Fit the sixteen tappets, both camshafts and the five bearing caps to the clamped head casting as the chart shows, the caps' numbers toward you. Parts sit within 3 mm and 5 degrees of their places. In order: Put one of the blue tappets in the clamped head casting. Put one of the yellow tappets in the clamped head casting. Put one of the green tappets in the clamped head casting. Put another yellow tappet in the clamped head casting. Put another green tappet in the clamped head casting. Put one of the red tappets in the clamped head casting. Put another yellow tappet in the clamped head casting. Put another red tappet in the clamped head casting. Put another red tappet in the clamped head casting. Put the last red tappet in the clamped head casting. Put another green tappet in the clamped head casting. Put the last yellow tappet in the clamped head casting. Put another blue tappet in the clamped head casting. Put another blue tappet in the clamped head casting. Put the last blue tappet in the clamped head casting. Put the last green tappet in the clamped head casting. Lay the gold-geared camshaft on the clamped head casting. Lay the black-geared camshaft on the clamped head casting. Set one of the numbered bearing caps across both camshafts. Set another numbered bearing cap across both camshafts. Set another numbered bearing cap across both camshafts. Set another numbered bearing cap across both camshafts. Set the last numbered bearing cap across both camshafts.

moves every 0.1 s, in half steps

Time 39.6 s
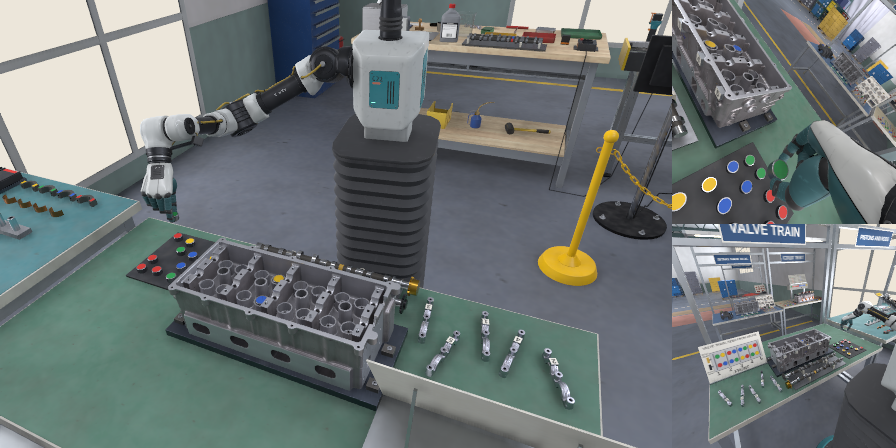C535 R388665504500600500507500400012t515527624i516564625m506545563r490542556l478542551e420635598

R579478419500518500500
R582486417500520500500
R582492417500520500500
R582494415500520500500
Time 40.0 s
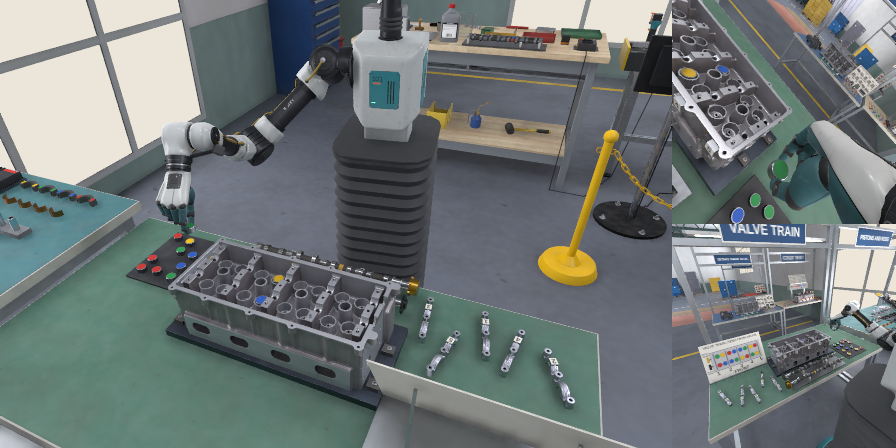C535 R404663486501600500493500400013t515527624i516564625m506545563r490542556l478542551e434649577

R580494417499518502500
R581496419499518502500
R581496421502518501500
R582496417502520501500
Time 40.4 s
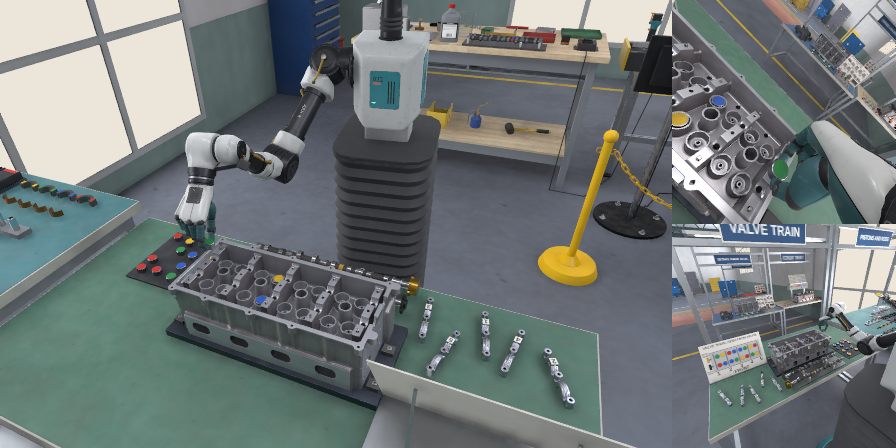C535 R421663468501600500480501402013t515527624i516564625m506545563r490542556l478542551e454654555

R579498419499518502500
R582502417499516502500
R579510421499512502500
R575522426499508502500
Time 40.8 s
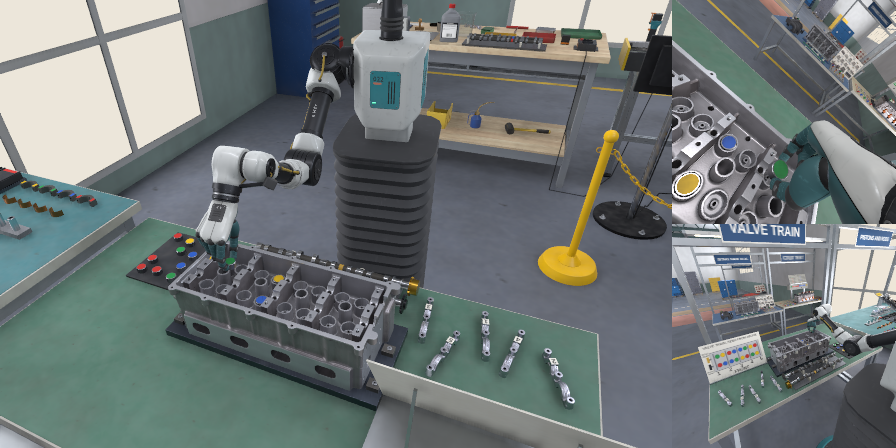C535 R437665451500600501469501405013t515527624i516564625m506545563r490542556l478542551e473649540

R552538450
R526546474
R508532494t503519495r500501500
hold
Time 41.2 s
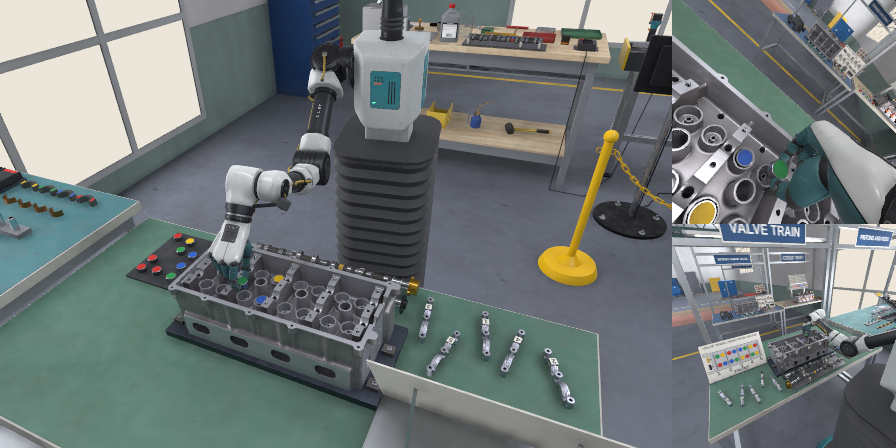C535 R442672445500600500469500405013t515527624i516564625m506545563r490543556l478542551e479648537

R501498502
hold
hold
R501506502
R499516502
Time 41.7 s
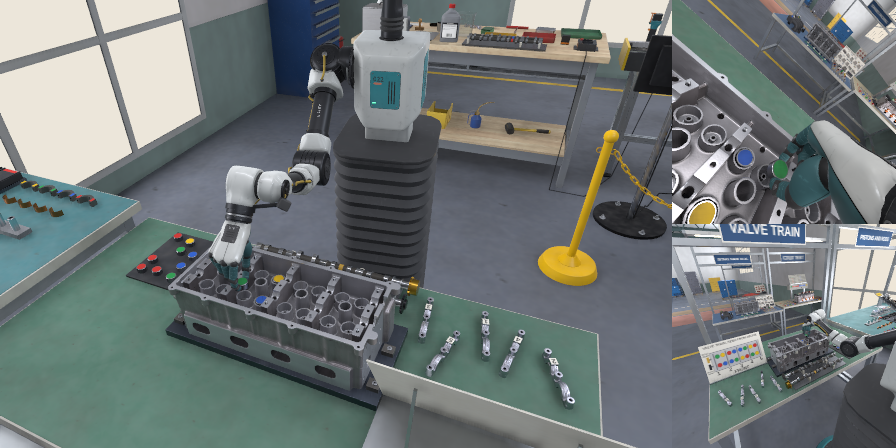C535 R442673445500600500469500405012t515527624i516565625m506545563r490543556l478542551e480649537

R499522502
R499520502
R501518502
R503514503
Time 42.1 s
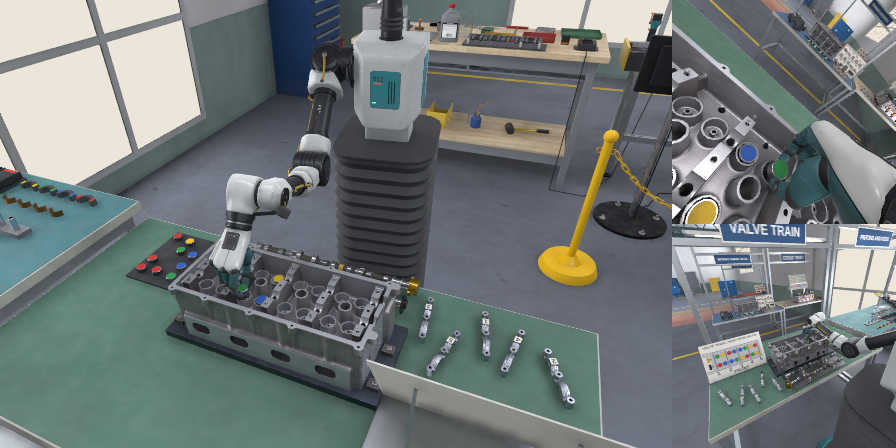C535 R441678446500600500469500405012t515527624i516565625m506545563r490543556l478542551e479650539

R504510501
R504508501
hold
hold
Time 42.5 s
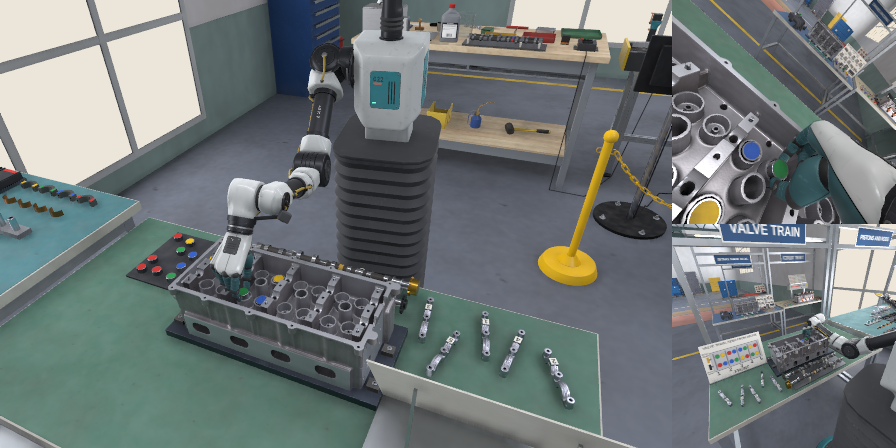C535 R441680446500600500469500405012t515527624i516565625m506545563r490543556l478542551e480651539

hold
Rt501510498i501490498
Rt500499500i500499500
Rt500498500i500502500
Rt500496500i500504500
Rt500494500i500507500m500499503r500499502l500499501
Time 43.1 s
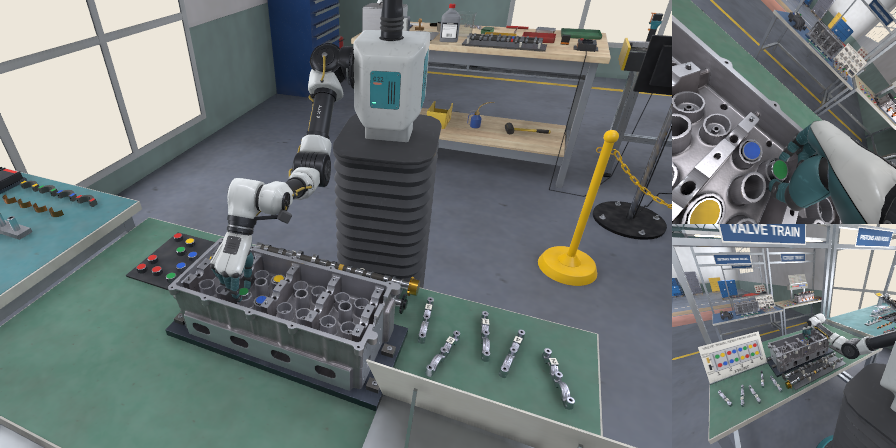C535 R441680446500600500469500405017t515524624i516567625m506545563r490543556l478542551e480651539

R502492501i500508500m500499506r500498504l500498504
R501466502i500504500r500499503l500499503
R500438508t500499500i499501500m500500506r500499507l501498503
R488424534500504500500m500500505r500499505l501498503
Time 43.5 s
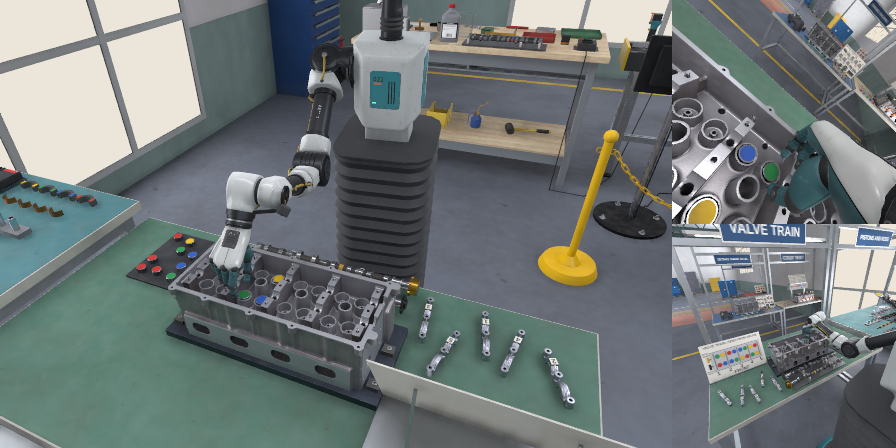C535 R441674446500600500469500405024t515520624i516574625m506544569r490541561l478540555e479650538

R476430564500510500500m500499505r500499505l501499503
R464448590500520500500r500500502
R459468601500526500500l501500501
R457484606502530499500l500500501
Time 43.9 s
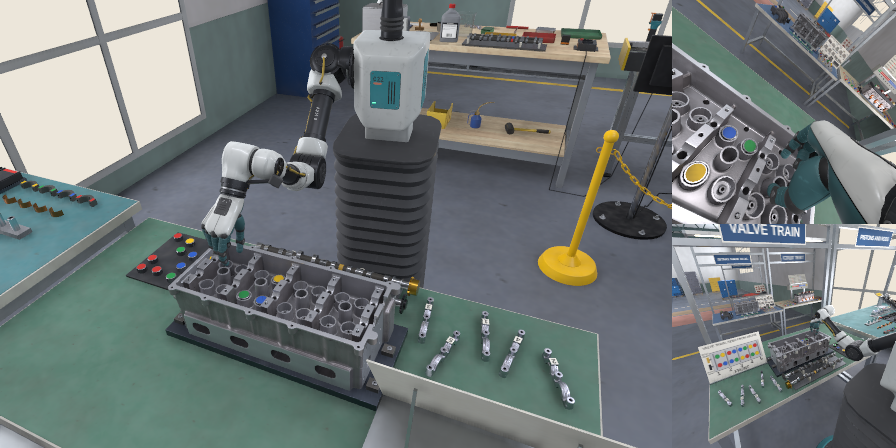C535 R434664462500600499457499410024t515520624i515574625m507543574r490540566l479538558e475656546

R457490606502530499500
R457494608502530501500l500501501
R457498608502532501500
R457502608501532498500
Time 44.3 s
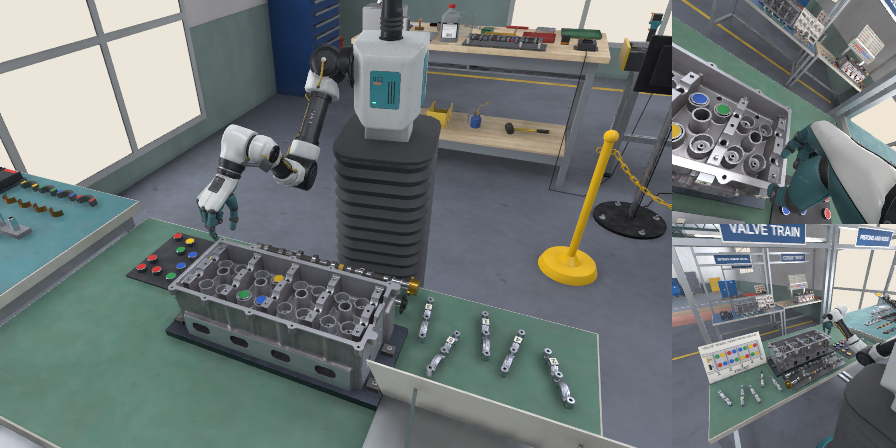C535 R425663484500600500438499421024t515520624i515574625m507543574r490540566l478539559e467664560

R457506608501532498500
R457516606502530501500
R458526603502530501500
R460540597502532501500
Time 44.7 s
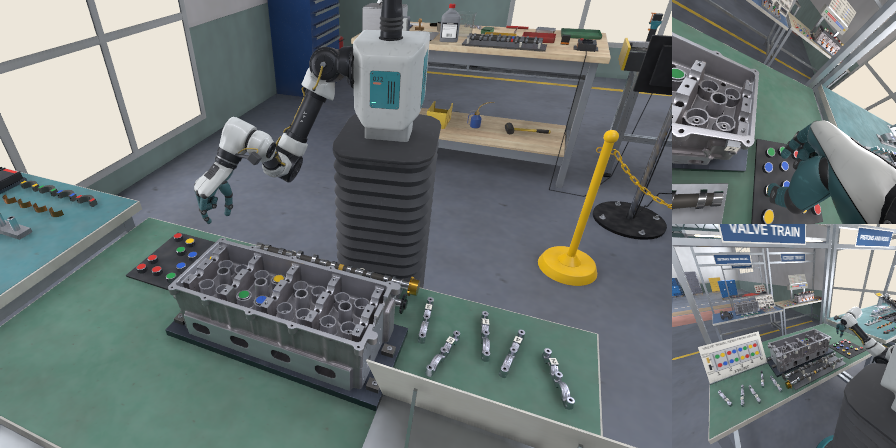C535 R416667506500600500422500437024t515520624i515574625m507543574r490540566l479539559e453666583

R465554588500532500500
R471572573500530500500
R477586560501526498500
R484596541501520498500
